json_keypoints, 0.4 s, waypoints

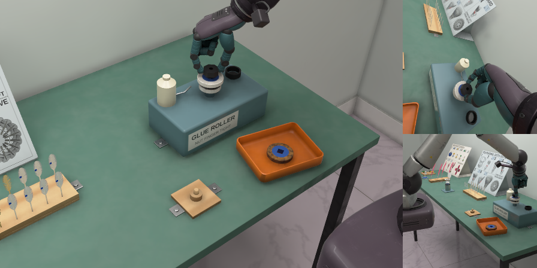R 615 61 146, -1 0 -100, 58 81 0, 15, tips 9 26 125, 20 67 126, 7 45 70, -10 42 61, -22 41 55. Camera -166 581 791, 63 -41 -66, -51 -86 4
{"arm": {"points": [615.4, 60.8, 266.1, 604.6, 47.0, 146.1, 625.0, 75.5, 146.1], "thumb": [9.2, 25.9, 124.9], "index": [20.3, 66.9, 125.5], "middle": [6.8, 44.9, 69.7], "ring": [-9.9, 42.1, 61.5], "little": [-21.9, 40.8, 55.4]}}

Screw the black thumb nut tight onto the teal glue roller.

{"arm": {"points": [615.0, 60.7, 266.6, 603.3, 45.5, 146.7, 625.5, 76.2, 146.6], "thumb": [18.0, 22.1, 123.9], "index": [14.4, 69.4, 125.2], "middle": [6.8, 44.9, 68.9], "ring": [-9.9, 42.1, 60.8], "little": [-21.7, 40.8, 55.5]}}
